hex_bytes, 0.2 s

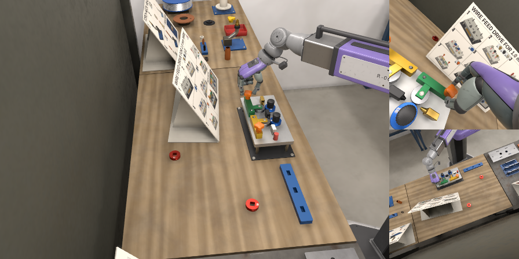R 170 714 1004, 0 100 0, -100 0 -8, 14, tips 15 22 122, 15 69 123, 7 35 80, -8 31 74, -17 32 64. Base. Camera 834, -3 67 75, 100 5 0

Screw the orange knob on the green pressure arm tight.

800800800800800800D4A79081B8008657EB800800800800800800800800800800800800800
